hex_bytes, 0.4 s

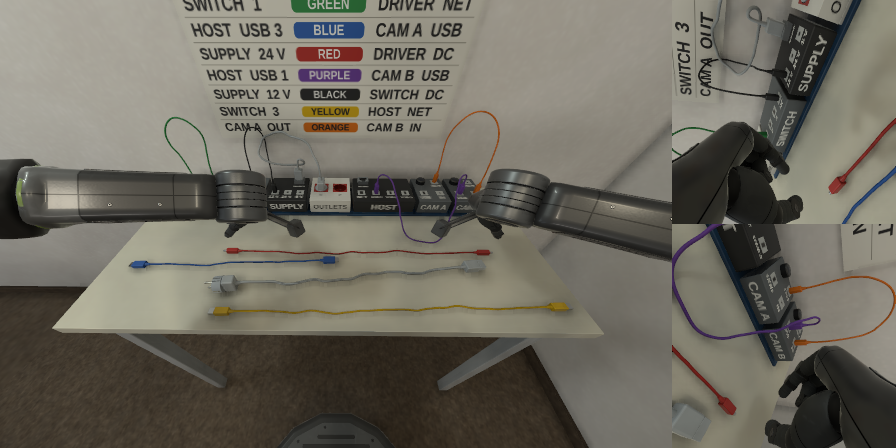R 353 361 356, 60 80 0, 1 -1 100, 15, tips 15 26 124, 15 68 125, 7 43 74, -10 40 66, -21 39 60. L -238 364 362, -60 80 2, -2 1 -100, 14, tips 15 -26 124, 15 -67 125, 7 -43 74, -10 -41 66, -22 -39 60. Base. Head 0 35. Camera 464, 0 70 71, 100 0 0

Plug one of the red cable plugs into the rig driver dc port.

8CC81D9D77EF5457EBD938008008008008008008008008008008008008008008008AB7F29E080B53481EDB8800800800800800800800800800800800800800800800800800800800800
